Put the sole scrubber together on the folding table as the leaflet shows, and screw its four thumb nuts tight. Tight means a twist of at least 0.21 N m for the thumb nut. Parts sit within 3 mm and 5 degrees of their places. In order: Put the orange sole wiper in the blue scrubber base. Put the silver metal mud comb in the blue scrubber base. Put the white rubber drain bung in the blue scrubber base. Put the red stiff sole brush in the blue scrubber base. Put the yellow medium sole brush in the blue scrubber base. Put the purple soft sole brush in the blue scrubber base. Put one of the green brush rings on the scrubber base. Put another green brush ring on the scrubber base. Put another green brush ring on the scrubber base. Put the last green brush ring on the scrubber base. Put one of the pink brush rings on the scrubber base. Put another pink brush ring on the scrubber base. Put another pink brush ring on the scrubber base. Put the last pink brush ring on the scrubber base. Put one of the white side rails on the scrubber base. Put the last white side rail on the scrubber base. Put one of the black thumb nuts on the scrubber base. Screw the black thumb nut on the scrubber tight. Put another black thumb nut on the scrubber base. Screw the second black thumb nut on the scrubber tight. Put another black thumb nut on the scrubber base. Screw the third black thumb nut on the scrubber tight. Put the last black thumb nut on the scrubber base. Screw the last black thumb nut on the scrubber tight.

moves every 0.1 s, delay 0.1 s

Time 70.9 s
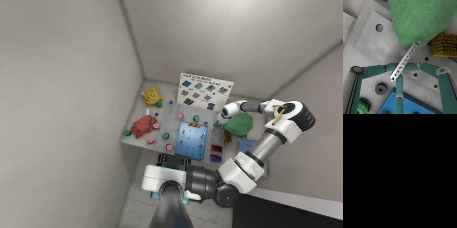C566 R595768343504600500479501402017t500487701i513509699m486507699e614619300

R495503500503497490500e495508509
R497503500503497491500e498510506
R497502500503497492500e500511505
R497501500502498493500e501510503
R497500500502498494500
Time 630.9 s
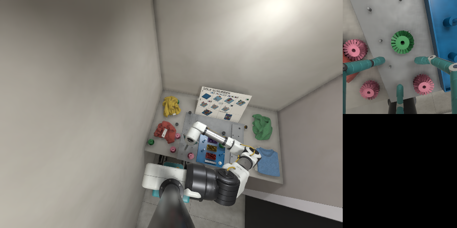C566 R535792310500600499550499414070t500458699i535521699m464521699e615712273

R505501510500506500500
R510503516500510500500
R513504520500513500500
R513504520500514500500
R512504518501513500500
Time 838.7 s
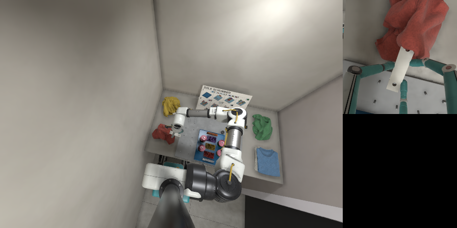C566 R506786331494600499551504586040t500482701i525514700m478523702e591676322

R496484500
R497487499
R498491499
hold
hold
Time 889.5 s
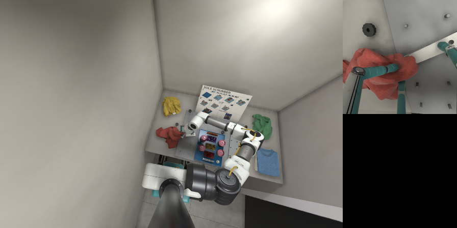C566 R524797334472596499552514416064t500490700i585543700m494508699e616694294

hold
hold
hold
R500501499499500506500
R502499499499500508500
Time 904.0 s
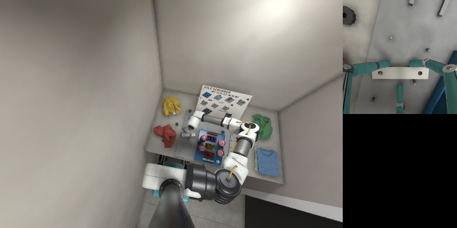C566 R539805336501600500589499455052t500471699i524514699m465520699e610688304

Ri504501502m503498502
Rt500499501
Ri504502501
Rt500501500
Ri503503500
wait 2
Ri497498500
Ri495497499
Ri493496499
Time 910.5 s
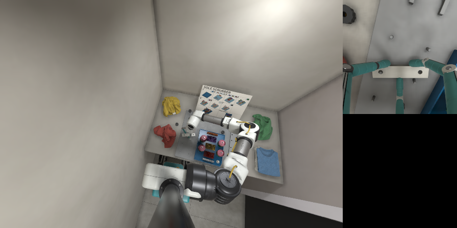C566 R539805335501600497589498455041t500471699i524514700m479512701e609688305

R499501499t500500501
R499501499i503501499
R499501499i502501500
Rt500500501i501500501
R499501499500500499500i499500501
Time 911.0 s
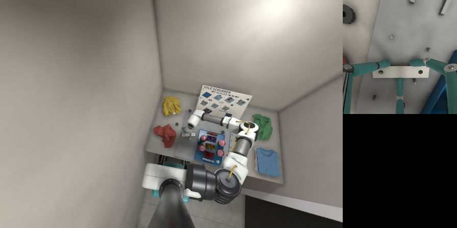C566 R539805336500600496589498455042t500471700i527515699m480512701e609688305

Ri498499501
Ri496499501
Rt500499499i495499500
Ri494499500
R499500498t500498498i494499499
R498499498t500499499i496499500
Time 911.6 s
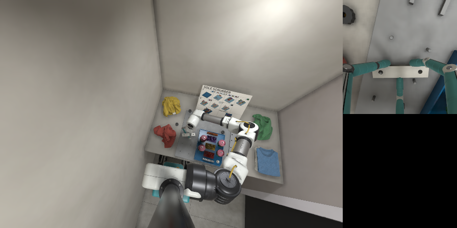C566 R539805336501600496589497455042t500470699i525514700m479512701e608688305

R498498498t500501499
R498497498
R498496499
R498494499t500503502
R498493499
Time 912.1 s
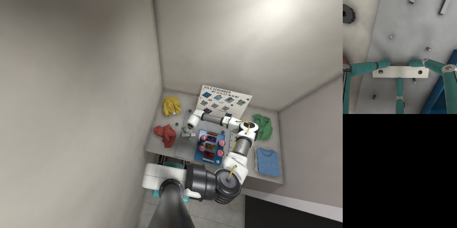C566 R539805335501600495589497455041t500470698i524514700m479512701e608688305

R499492499i498500500
R499491500m503497499
R499490500
R499490500t500501499m503496499
R500491500
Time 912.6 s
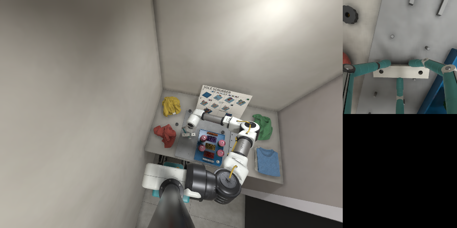C566 R539802335501600495589497455041t500472700i524514700m479512701e609687305

hold
hold
R499498499
hold
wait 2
R499494499500503500500
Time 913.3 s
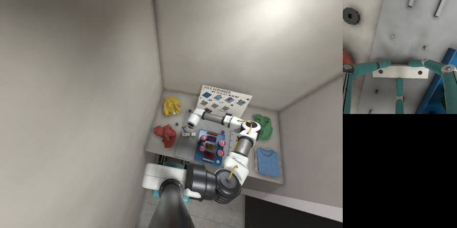C566 R539800335501600495589497455041t500471700i524514700m479511701e610686305

R499488498500506500500
R500480498500511500500
R501474497500514500500
R501469497500518500500
R501466497500520500500
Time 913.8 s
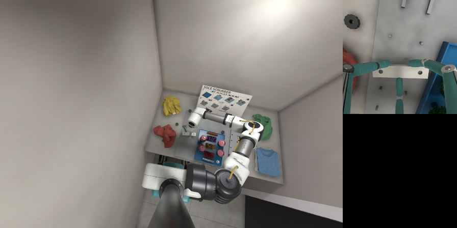C566 R539794335500600495583497444041t500471700i524514700m479511701e612684304

R501464497500521500500e512483495
R500464496500521500500
R501466496500521499500
R502470495500521499500
R505476493500521500500
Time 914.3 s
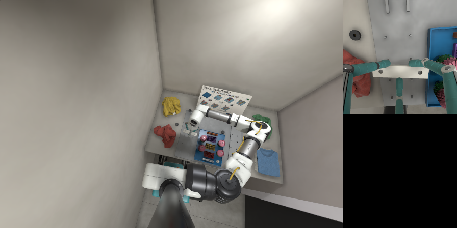C566 R540780333499600496564497423041t500471700i524514700m479511701e617678302

R508482491500522500500
R509487489500522500500
R510490488499521500500
R509491488499521500500
R510491488499521500500
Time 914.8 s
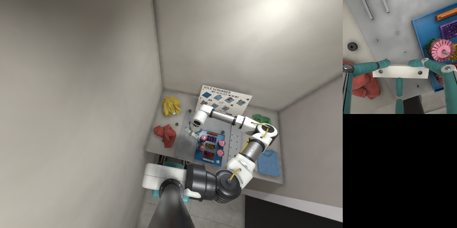C566 R545774329498600496535497406041t500471700i524514700m479511701e623676296

R510491488500521500500
R511491488500521499500
R511491488500521499500
R511491489500522499500
R511491489500522500500
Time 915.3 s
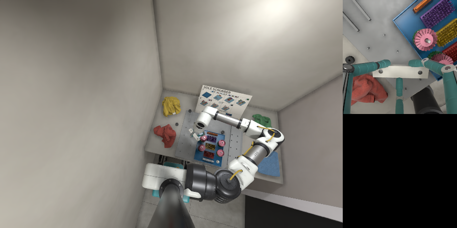C566 R549771325497600497506497400041t500471700i524514700m479511701e628675290

R510492488500522500500
R510493488500521500500
R510494488500521500500e513494481
R512496488500521500500
R513498486500521500500
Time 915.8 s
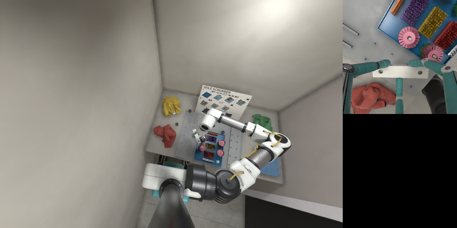C566 R554768320496600498476497403041t500471700i524514700m479511701e632673283

R515501485500521500500
R516502484500522500500
R517503484501522500500
R518503484501521500500
R516503485501519500500
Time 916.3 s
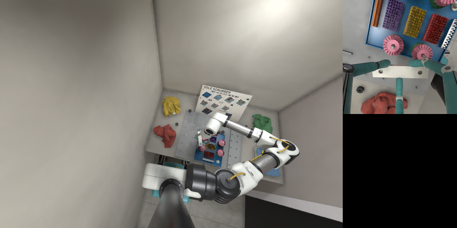C566 R560769314495600500448498415041t500471700i524514700m479511701e637672272

R515504487500517500500
R512506489500515500500
R510507491500512500500
R507508494
R505508496500504500500
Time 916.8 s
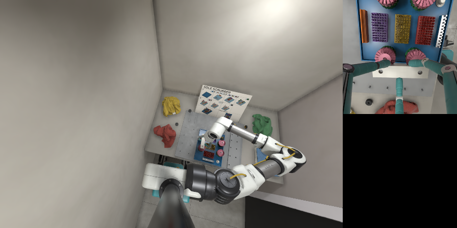C566 R565772310495600501432498427041t500471700i524514700m479511701e639671265

hold
hold
R499500499
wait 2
R499500499
R499502499
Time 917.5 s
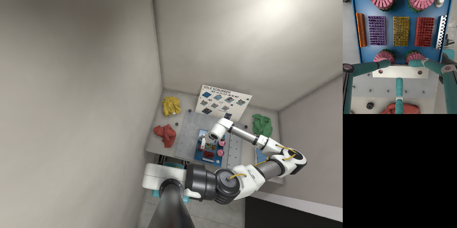C566 R566773309495600501431498428041t500471700i524514700m479511701e639671264

R499503499
R499503499
R499502499
R498501499
R498501499
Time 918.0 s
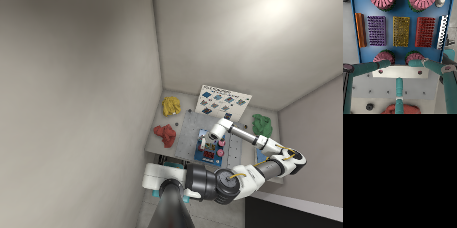C566 R567775309495600501431498428041t500471700i524514700m479511701e639672264

hold
hold
hold
R500499500
hold
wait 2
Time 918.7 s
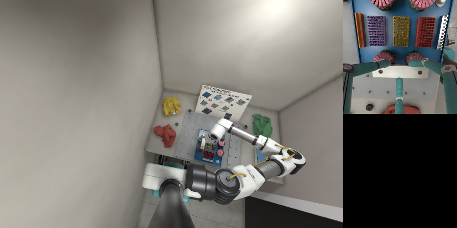C566 R567775309495600501431498428041t500471700i524514700m479511701e639672264

R499500499
R499501499
R499502499
R499503499
R499503499
R499502499
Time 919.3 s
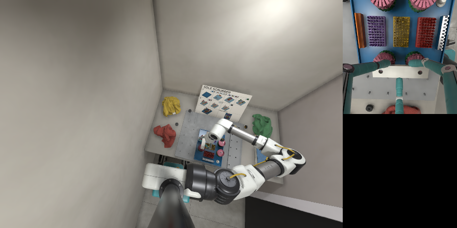C566 R567776309495600501431498428041t500471700i524514700m479511701e639673264

R499501499
hold
hold
hold
R499501500e501496499
R499503500
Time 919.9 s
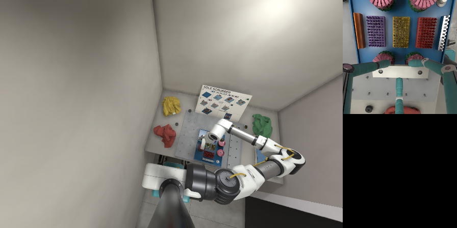C566 R567777309495600501431498428041t500471700i524514700m479511701e639673264

R499505500
R498506499
R498506498
R498505498
R499504499
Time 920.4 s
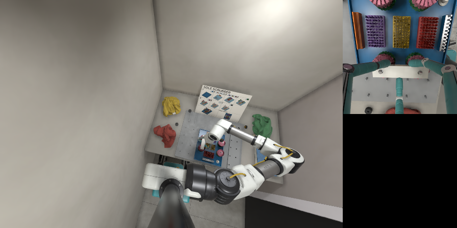C566 R567780310495600501431498428041t500471700i524514700m479511701e639674265

R499503500
R499502500
hold
R499500499
Rt500500499
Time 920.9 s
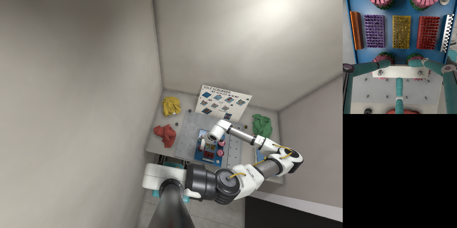C566 R567781310495600501431498428041t500471700i524513700m479511701e639674266

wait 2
Rt500501500
Rt500502501
Rt500493500i506504500m494504500
Rt500494500
Rt500496499i507504500m494504500
Rt500497500i508504501m493504500
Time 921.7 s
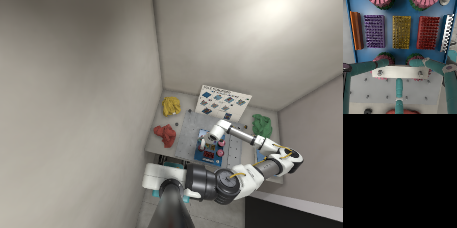C566 R567781310495600501431498428052t500465699i527516700m474514701e639674266

Rt500498500i509504501
Ri509504501m497501500
hold
Rt500501500i503501501
Ri498499501
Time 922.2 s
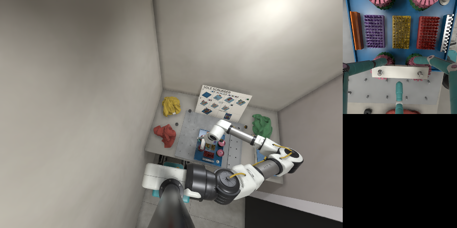C566 R567781310495600501431498428063t500463699i535520700m468517701e639674266

Ri494497500
Ri492497500
Ri491497499
Ri493499499
Ri496500499
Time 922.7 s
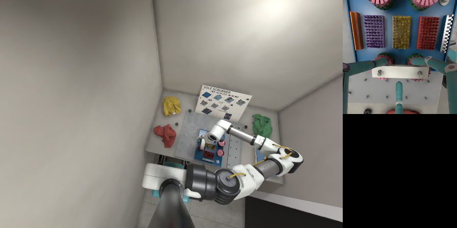C566 R567781309495600501431498428057t500464699i529517700m468516701e639674266

Ri502502500
Ri507503500
Ri510502501
Ri511501501
R499498499i509500501
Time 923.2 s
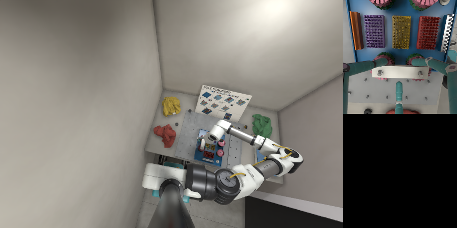C566 R567781310495600501431498428059t500464699i531518699m468516701e639674266

R499490499i505500501
R498480499i499500501
R495467503t500499500i495500500m500501500
R490460508500500499500i495500499m499502499
R480462522
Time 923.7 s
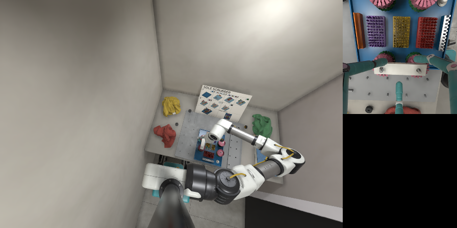C566 R566775310495600502431498428062t500464699i535518701m468517701e639671265

R469469535499500498500t500499500i499501499
R461476544e475504557
R456479548499500497500
R455480548499500497500
R455481547
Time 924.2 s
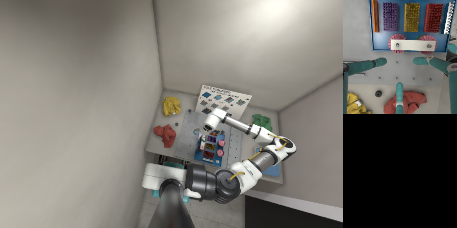C566 R554764325498600500431499428063t500463699i533519700m467518700e629673287

R456484549499500498500
R457487551
R459491553
R460494552
R460495552
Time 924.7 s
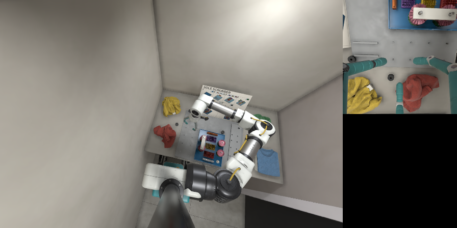C566 R538758345500600498431499428063t500463699i533519700m467518700e613675307

R460494552
R460494553
R460494553
R461494553
R461494552
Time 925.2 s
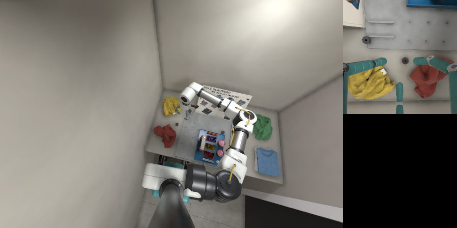C566 R524757365500600498431499428063t500463699i533519700m467518700e597675319

R465494548
R468495543
R473496537
R477497531
R482497524
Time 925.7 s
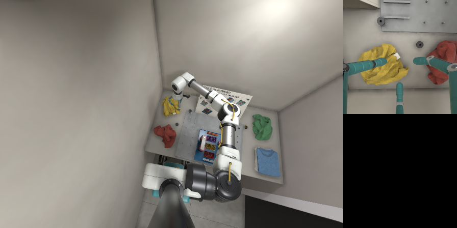C566 R511755384500600498431499428063t500462699i533519700m467518700e578673328

R486498517
R491498510
hold
hold
hold
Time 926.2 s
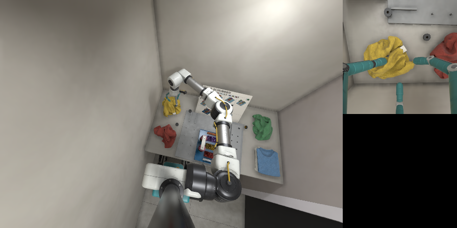C566 R506755391500600499431499428063t500462699i533519700m467518700e569673330

hold
R498501500
R497506500e497504501
R497513500e497511502
R498522500e498520501
R498529500e498527500
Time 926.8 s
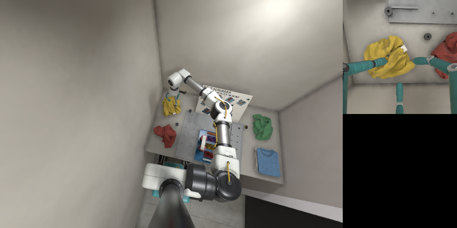C566 R506755392500600499431499428063t500462699i533519700m467518700e569672330

R499532499e498529500
R499530498e499528500
R499526498e500526500
R499523499e500524501
R499525499e500526501
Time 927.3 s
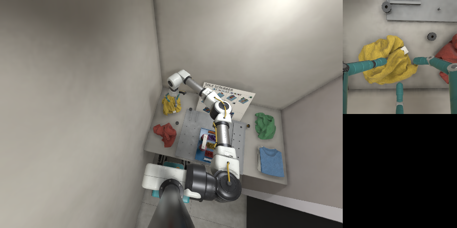C566 R506757391500600499431499428063t500462699i533519700m467518700e568673330

R499526499e500527501
R499527499e500528501
R499526499e500528501
R499525499e500527501
R499523499e500525502
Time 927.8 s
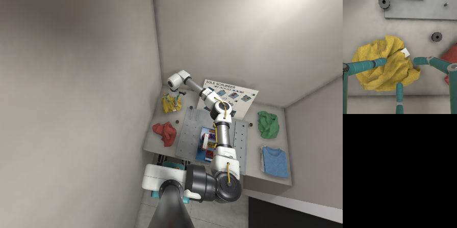C566 R506757390500600499431499428063t500462699i533519700m467518700e568672330

R499520499e501523502
R499514499e502519503
hold
hold
hold
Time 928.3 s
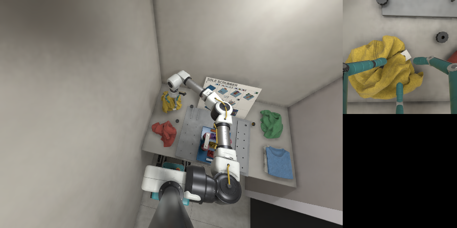C566 R505755388500600499431499428063t500462699i533519700m467518700e569671328

hold
hold
R499503500500499500500
R498507501500498500500
R498511502500497500500
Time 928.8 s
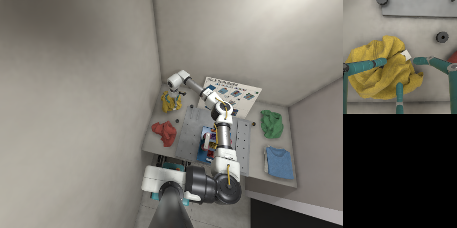C566 R505755388500600499431499428063t500462699i533519700m467518700e569671328

R498515504500497500500
R498518505500497500500
R498521505500497500500
R498521503
R499520501
